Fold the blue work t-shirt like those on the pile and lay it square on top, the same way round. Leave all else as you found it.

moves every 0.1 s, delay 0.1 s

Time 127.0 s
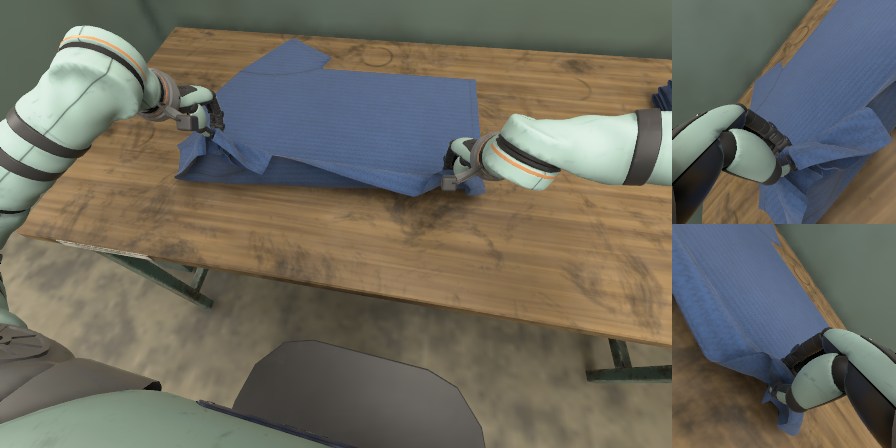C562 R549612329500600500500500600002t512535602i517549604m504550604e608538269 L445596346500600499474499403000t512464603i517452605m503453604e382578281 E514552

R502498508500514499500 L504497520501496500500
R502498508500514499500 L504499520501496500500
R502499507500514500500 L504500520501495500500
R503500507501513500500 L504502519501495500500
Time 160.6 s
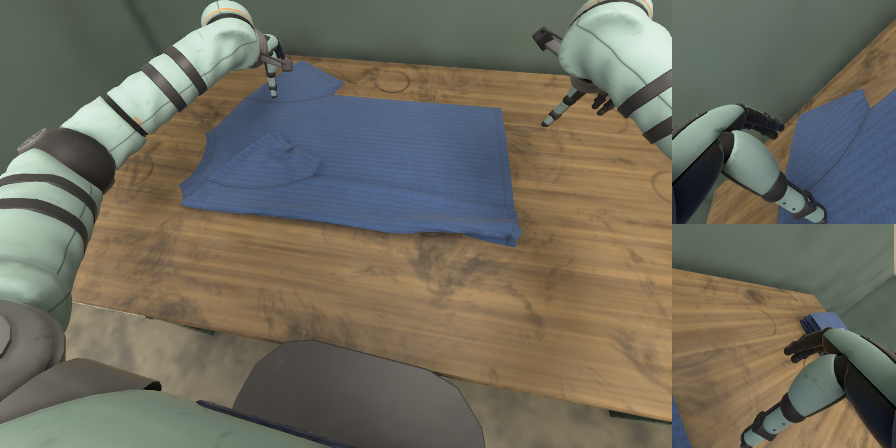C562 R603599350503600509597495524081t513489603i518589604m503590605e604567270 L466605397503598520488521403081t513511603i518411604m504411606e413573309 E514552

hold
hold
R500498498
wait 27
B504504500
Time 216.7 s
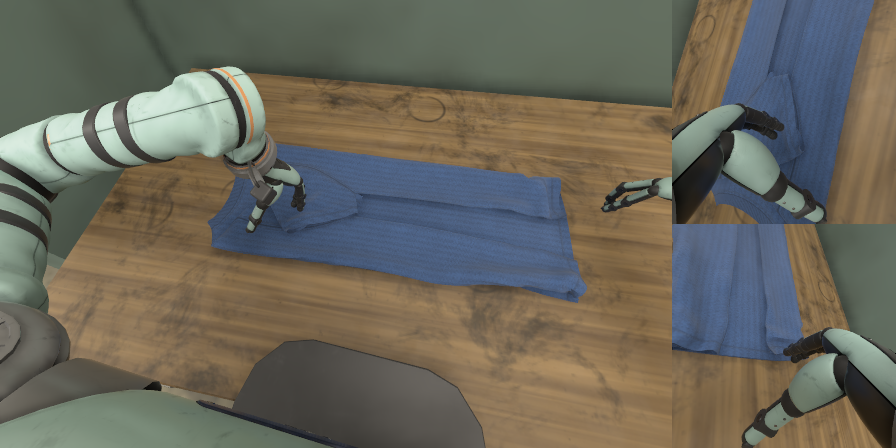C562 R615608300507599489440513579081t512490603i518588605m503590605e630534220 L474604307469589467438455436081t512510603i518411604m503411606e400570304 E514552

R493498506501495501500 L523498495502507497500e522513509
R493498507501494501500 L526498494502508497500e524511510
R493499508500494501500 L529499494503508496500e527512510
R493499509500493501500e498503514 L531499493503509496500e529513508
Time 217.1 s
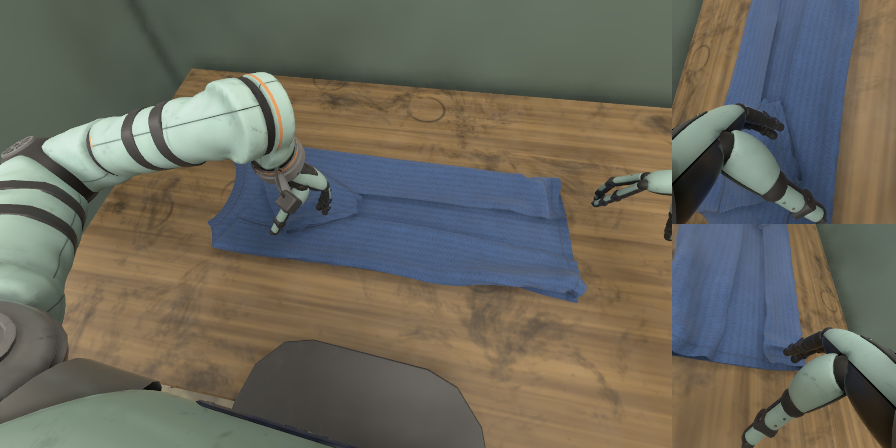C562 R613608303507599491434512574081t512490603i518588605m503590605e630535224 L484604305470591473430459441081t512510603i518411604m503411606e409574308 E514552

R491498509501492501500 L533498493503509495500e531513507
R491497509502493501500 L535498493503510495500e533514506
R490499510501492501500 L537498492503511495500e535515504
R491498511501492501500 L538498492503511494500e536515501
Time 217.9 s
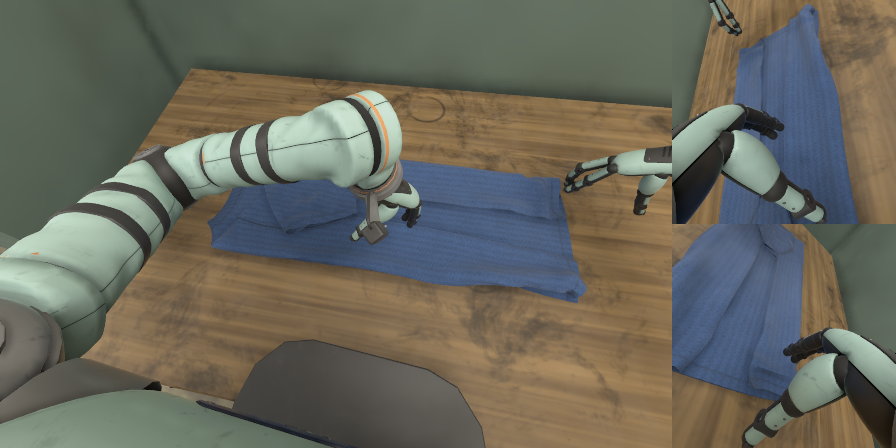C562 R605608313505600494418507556081t512490603i518588605m503590605e628540236 L517604299477597490410475464081t512510603i518411604m503411606e440584311 E514552

R490498511502491501500 L543499491502512494500e537513489
R490498511502491501500 L544500491501512494500e537511487
R490499511501491501500 L545501490500511494500e534503491
R490499511501491501500 L546500491501511494500e530489499
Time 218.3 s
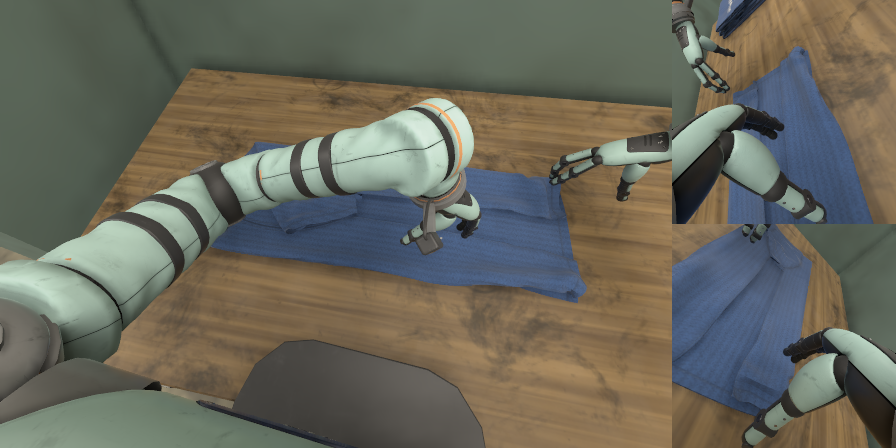C562 R602608318503600497410504544081t512490603i518588605m503590605e626542242 L537604295483598496403482481081t512510603i518411604m503411606e457589307 E514552

R490499511501491501500 L544501492501511494500e526479504
R491498510501492501500 L542502492500511494500e525482500
R491498509501492501500 L539502492500510493500
R491499509501492501500e491513515 L535502493501510494500
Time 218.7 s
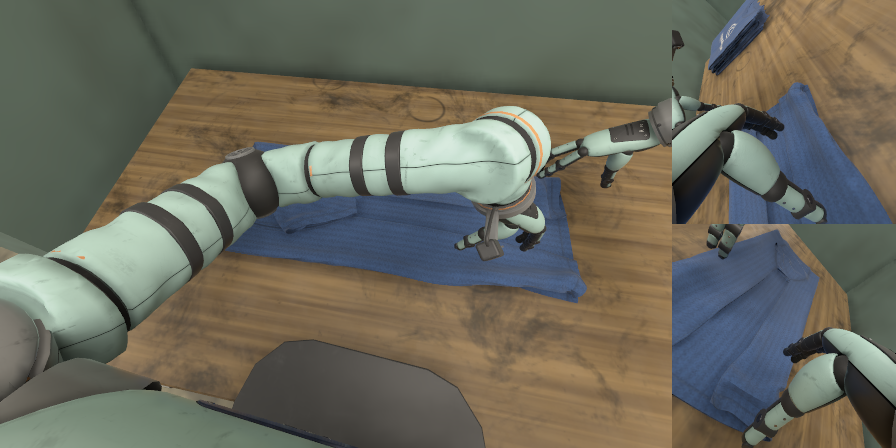C562 R598609324501600498405502532081t512490603i518588605m503590605e623545249 L557606291489599498401489498081t512510603i518411604m503411606e470581306 E514552

R491499508501493501500e492515513 L531503494501510494500
R492500508501494501500e491512513 L527504494500509495500
R493503508501496500500e491511512 L522503495500508495500e515496493
R493506506e492512510 L518503496500507495500e510491498
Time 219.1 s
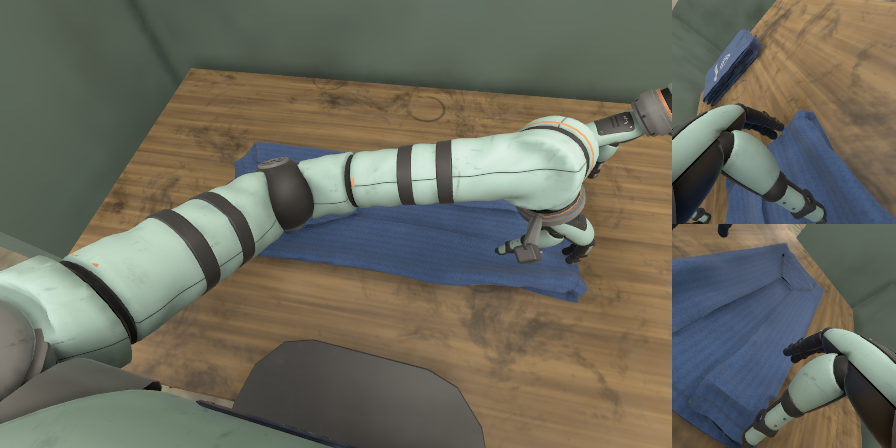C562 R594609328500600500402500520081t512490603i518588605m503590605e619551256 L573608288496600500401496514081t512510603i518411604m503411606e482580300 E514552

R493509505e493515508 L514507496500504497500e508491500
R495510505e493516508 L510510497e507491499
R496511504e493515507 L508513498500500499500e505493499
R496509503e493513506 L506514498e505494499
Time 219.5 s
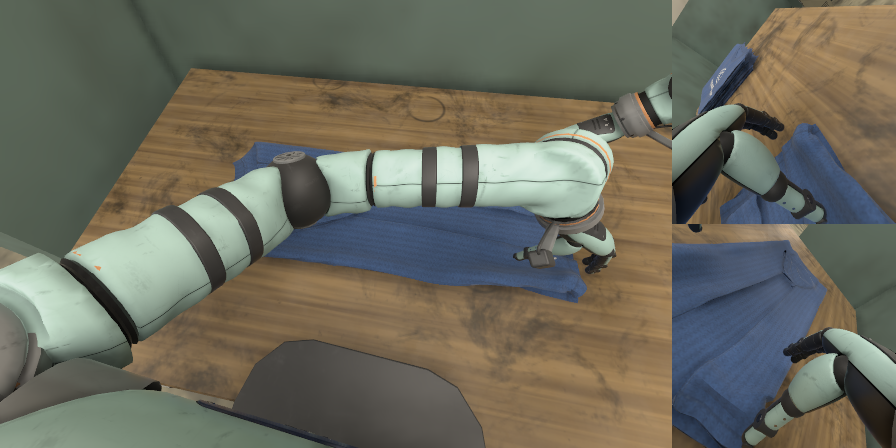C562 R593614331500600500402500520081t512490603i518588605m503590605e616557259 L579612286499600500402499520081t512510603i518411604m503411606e485576300 E514552

R496507502e494511505 L504512498e504497499
R497505501e495509504 L502508498e503498499
R497502500 L500504499
hold
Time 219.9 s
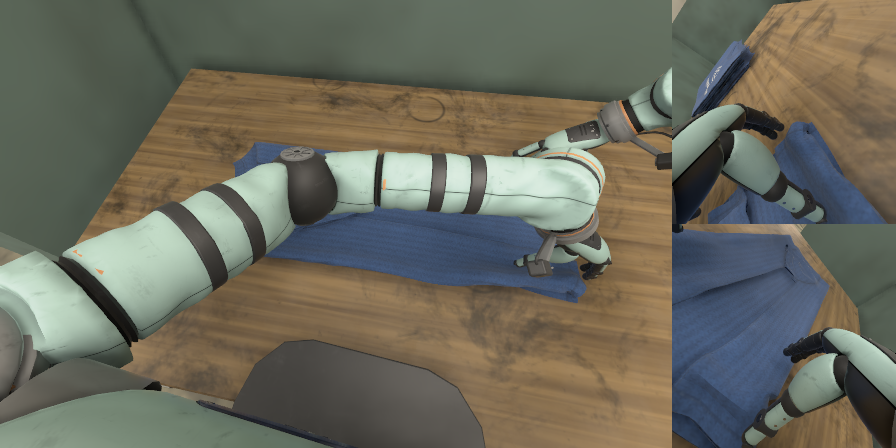C562 R592618332500600500402500520081t512490603i518588605m503590605e615560259 L581617286500600500402500520081t512510603i518411604m503411606e486575299 E514552

hold
R499498499500500500500
hold
hold
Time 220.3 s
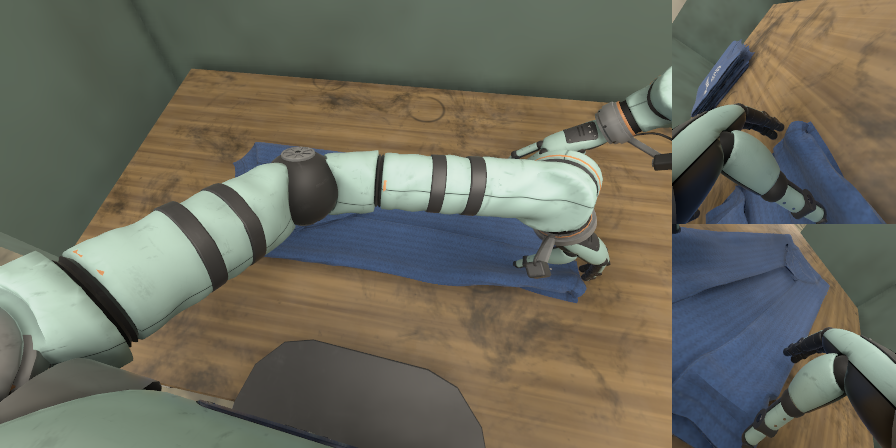C562 R591618333500600500402500520081t512490603i518588605m503590605e615560260 L582618286500600500402500520081t512510603i518411604m503411606e486575299 E514552

hold
hold
R498497499 L498498499
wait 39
R499500499 L499500499
R499502499 L499502499e501496501
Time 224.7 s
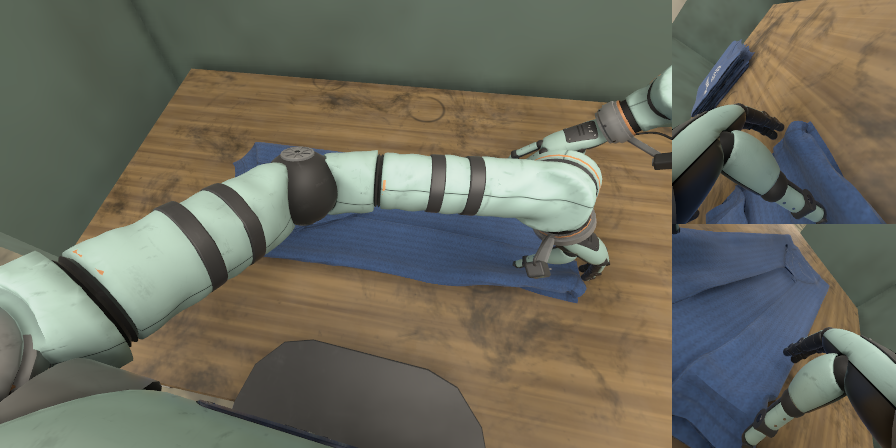C562 R591618333500600500402500520081t512490603i518588605m503590605e615560260 L581618286500600500402500520081t512510603i518411604m503411606e486575300 E514552

R498504499 L498504499e501495502
R498506499 L498506499e501497501
R498507499 L499507499e501498500
R498507500 L499507500e501499500
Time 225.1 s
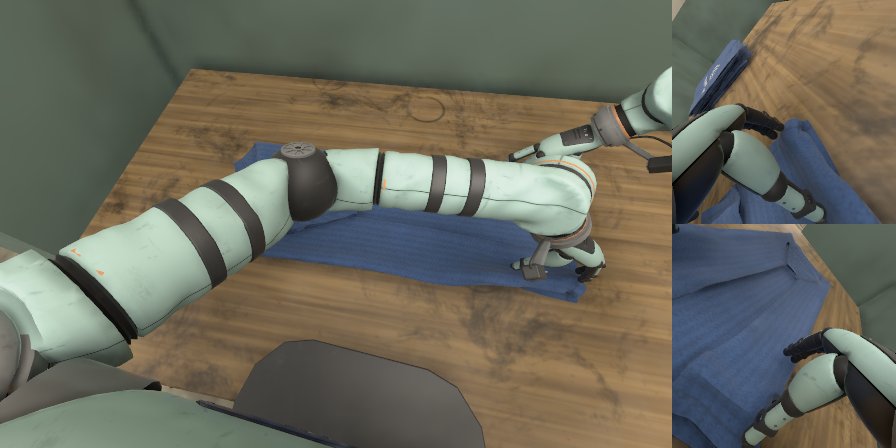C562 R591620333500600500402500520081t512490603i518588605m503590605e614562260 L581620286500600500402500520081t512510603i518411604m503411606e486574300 E514552

R498507500 L498507500e501499500
R498506499 L498506499e501498500
R499504499 L499504499e502497500
R499502499 L499503499e502497500
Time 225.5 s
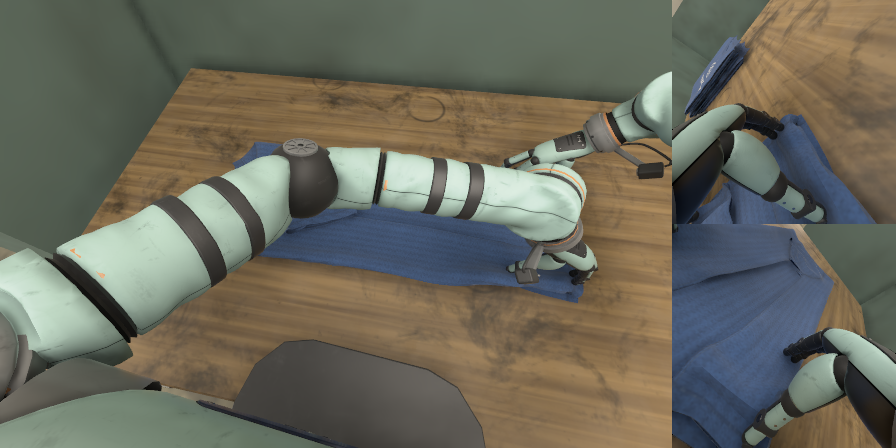C562 R591624333500600500402500520081t512490603i518588605m503590605e613564260 L581624286500600500402500520081t512510603i518411604m503411606e486573300 E514552

R498500499
R498499499
hold
hold
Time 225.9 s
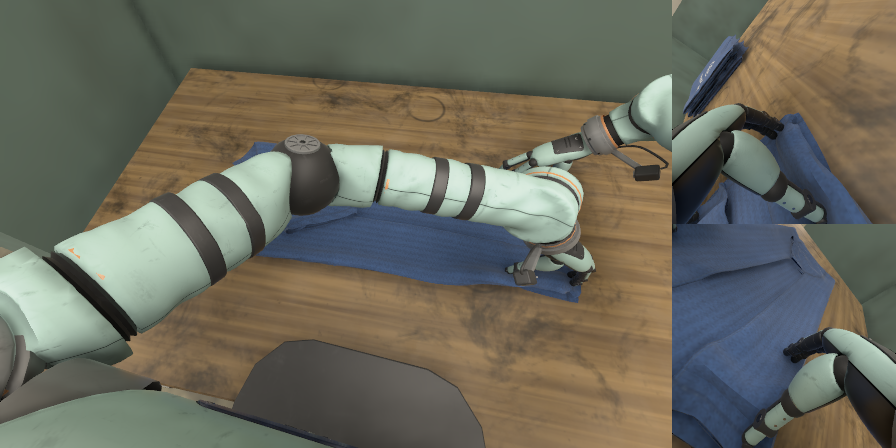C562 R591625333500600500402500520081t512490603i518588605m503590605e613564261 L581625286500600500402500520081t512510603i518411604m503411606e487572301 E514552

R499498499
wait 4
R499499499 L498500499
R499500499 L498501499
R498500499 L499501500
R498500499 L499501499
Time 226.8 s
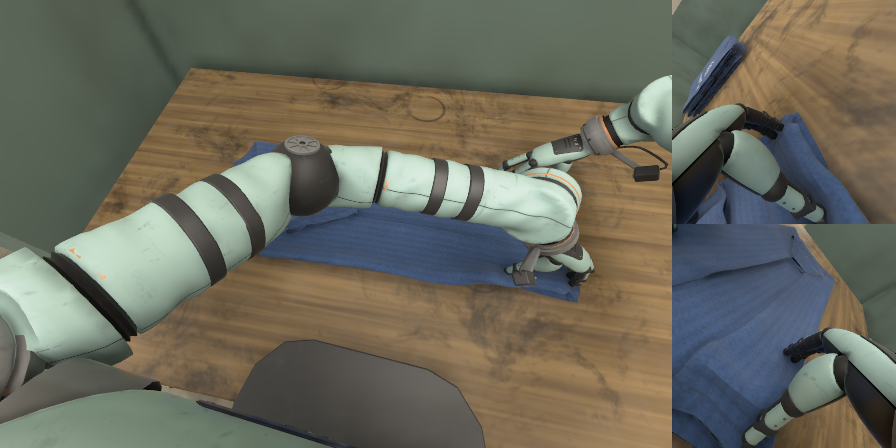C562 R591626333500600500402500520081t512490603i518588605m503590605e613565261 L581626286500600500402500520081t512510603i518411604m503411606e487572300 E514552

R499500499 L499501499
R499501499
R499501499
R499501499 L498500499i499500500
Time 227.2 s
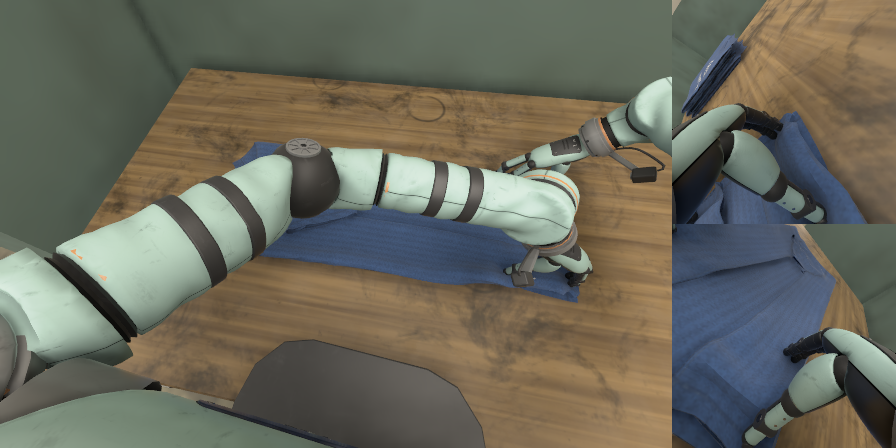C562 R591626333500600500402500520081t512490603i518588605m503590605e613565261 L581626286500600500402500520081t512510603i518411604m503411605e487573300 E514552

R499502499 L498501499t501500500
R499502499t500502501i500499500m500497500 Lt501498501i499503501m500503500
R498502499t500506502i500497501m500498500 L498500500t501497501
Rt500511503i500494502m500496501 L497501500t501495502i500505502
